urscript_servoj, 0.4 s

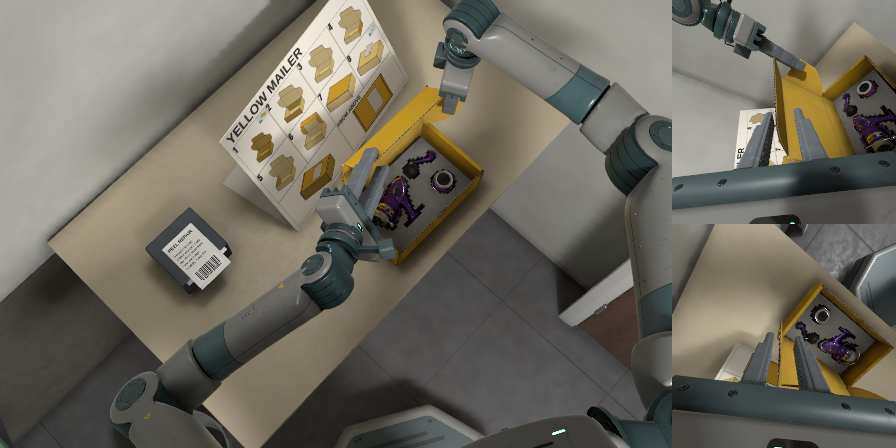R joints 71 25 -72 65 70 -91 -23, 745 -222 1028, 0 0 -100, -86 51 0, 31. L joints 36 28 -64 119 -2 -52 -4, 633 -40 1093, 77 -55 -33, -56 -33 -76, 32. Torso joints 904. Base. Camera 137 149 2368, 30 -7 -95, -26 -96 -1
servoj([1.2322, 0.4438, -1.2503, 1.1321, 1.2199, -1.5914, -0.3962]) # right
rq_move(193) # right
servoj([0.6346, 0.4812, -1.1242, 2.0759, -0.0401, -0.9031, -0.0672]) # left
rq_move(192) # left
set_torso([0.904])
set_base([0.000, 0.000, 0.0000])

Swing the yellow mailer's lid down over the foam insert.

servoj([1.2894, 0.4546, -1.2399, 1.0925, 1.2833, -1.6278, -0.7877]) # right
rq_move(185) # right
servoj([0.8389, 0.5258, -1.1454, 2.2106, 0.4175, -1.2794, -0.1205]) # left
rq_move(180) # left
set_base([0.000, 0.000, -0.0004])
